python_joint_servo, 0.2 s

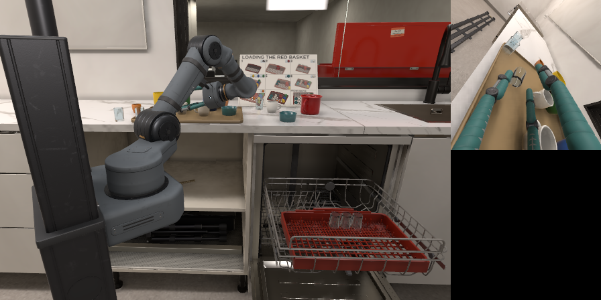R joints -47 36 35 97 18 123 -91, 378 410 768, -59 77 -26, -16 20 97, 60. Torso joints 589. Base. Camera -113 -624 958, 55 77 -33, 81 -58 0
arm.servo_j([-0.812, 0.634, 0.613, 1.690, 0.309, 2.147, -1.585])
arm.gripper.move(0.060)
torso.move(0.589)
base.move(0.000, 0.000, 0.000)

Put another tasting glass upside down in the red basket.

arm.servo_j([-0.864, 0.659, 0.633, 1.734, 0.366, 2.065, -1.586])
